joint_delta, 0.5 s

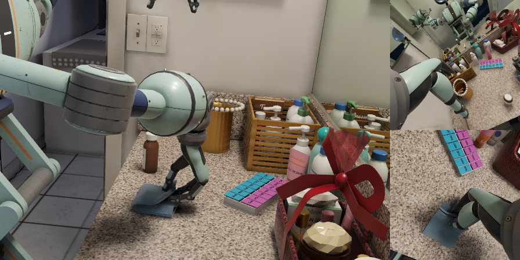R joints 84 16 -100 86 -95 78 -107, 486 5 42, -61 3 -79, 79 -3 -61, 8, tips 15 33 125, 21 56 126, 4 56 126, -13 52 122. L joints 3 117 30 120 106 -73 43, 427 329 428, 0 0 -100, -100 0 0, 96, tips 15 12 123, 21 -106 124, 4 -106 125, -13 -107 122. Torso joints 365. Camera 553 -935 514, -3 95 -32, 100 6 8

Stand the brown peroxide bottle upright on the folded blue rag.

R499492503470505501478514t500495499i500510499m500509500r500513499
